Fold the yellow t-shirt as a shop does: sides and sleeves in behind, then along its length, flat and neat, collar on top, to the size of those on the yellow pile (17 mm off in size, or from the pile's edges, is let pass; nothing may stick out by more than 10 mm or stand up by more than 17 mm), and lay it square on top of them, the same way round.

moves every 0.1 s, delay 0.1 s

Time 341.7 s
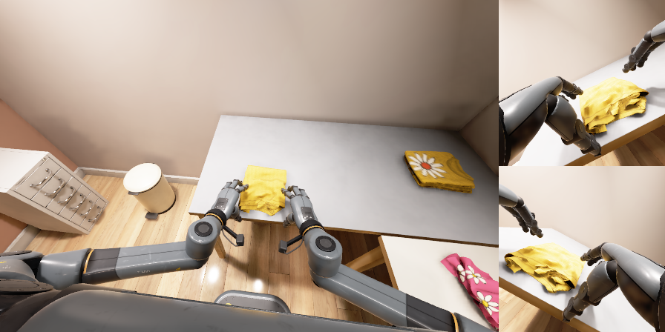C551 R530650324478587545507455589096t517488622i529605624m506606625r482606621e611601230 L493651328533586539489544411096t517513622i529395624m506393624r482393621e391598262

R488511495504502503500 L506511495503502498500
R492511497504502502500 L505511497503502498500
R494511498 L503511498
R496511499502501501500 L501510499502501499500
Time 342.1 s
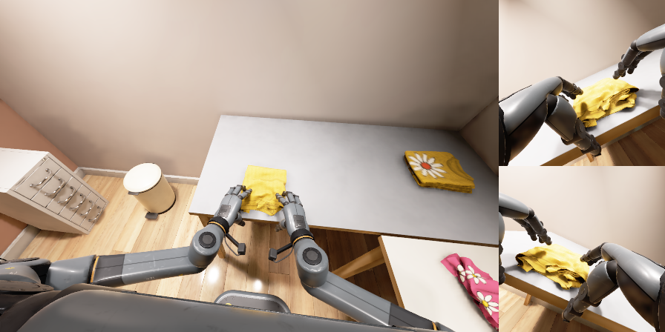C551 R525655322477583551512451586096t517487622i529602625m506607625r482607621e605607227 L495656326536583542488549414096t517513622i529395624m506393624r482393621e393602259

R498510500502500500500e497503503 L501510499
R499510500e499502504 L501511499501500500500
R499511500501500500500e498502503 L501511500501500500500
R499511499501500500500e496503501 L500510500501500500500
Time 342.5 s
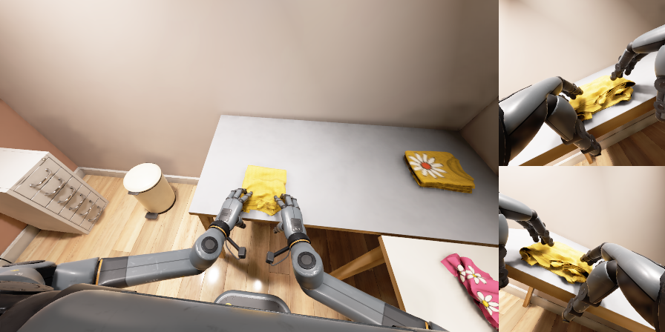C551 R524659322477582553512449585096t517487622i529602625m506607625r482607621e603609227 L496660325537582544488551415096t517513622i529395624m506393624r482393621e395603259

R499510500501500500500 L500510500
R500510500 L500510500501500500500
R500510500 L500510500e503502503
hold
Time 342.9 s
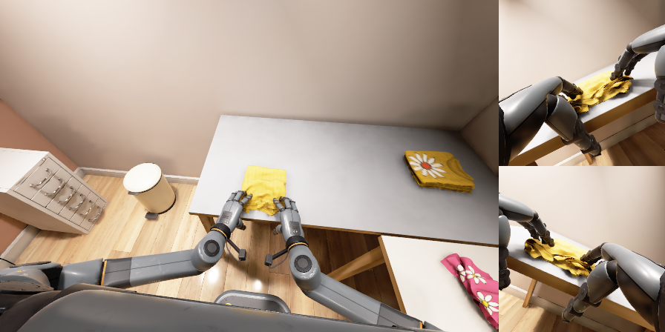C551 R524664322477581554512448584096t517487622i529602625m506607625r482607621e601610228 L496664326537581545488552416096t517513622i529395624m506393624r482393621e397605259

R500502500 L500502500
Lm500501501
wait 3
L501500500
hold
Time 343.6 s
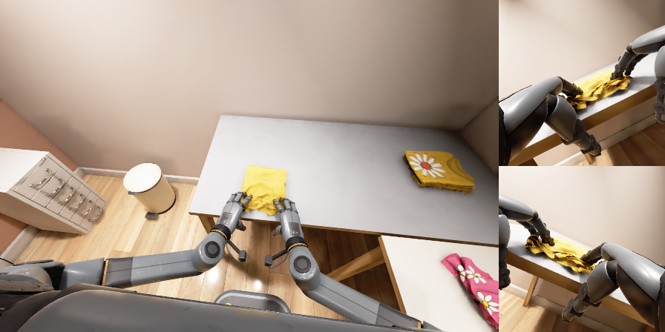C551 R524665322477581553512448584096t517487622i529602625m506607625r482607621e601610228 L496665326537581545488552416096t517513622i529395624m506392625r482393621e397605259

hold
hold
Lm500502500
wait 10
Lm500501501
hold
hold
hold
Lm500501500
hold
hold
hold
hold
Lm500501500
hold
hold
hold
hold
R500501500501500500500 L500502500
R500502500 L500503500501500500500
R500503499502500500500 L500503500502500499500
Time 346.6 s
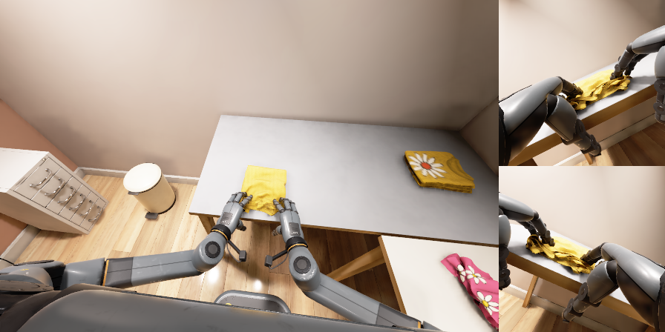C551 R524666322477581554512447584096t517487622i529602625m506607625r482607621e601610228 L496666326537581545488553416096t517513622i529395624m506393625r482393621e397605259

R499503498504500499500 L500503498503500499500
R499504497505500499500 L500504497504500500500m500502500
R499504496505500499500 L499504496505500500500
R499503496505500499500i501505498 L499504496506500499500
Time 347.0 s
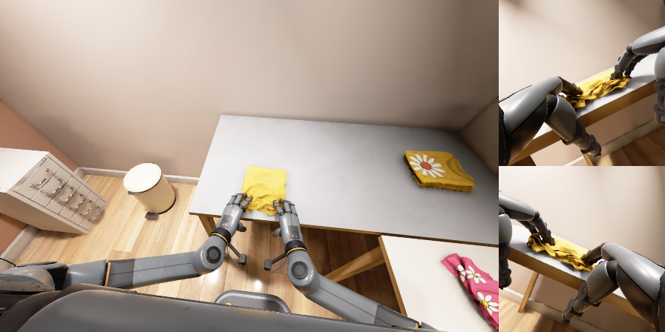C551 R523667321478578559512442581096t517487622i529602625m506607625r482607621e600611228 L496667325538578550488558419096t517513622i529395624m506392624r482393621e398606259

R499503495506500499500 L499504495506500499500
R499503495507500499500i501506498 L499504495506500499500
R500504495507500499500 L499504495506500499500
R500504495507500499500 L499504495507500499500m500503501
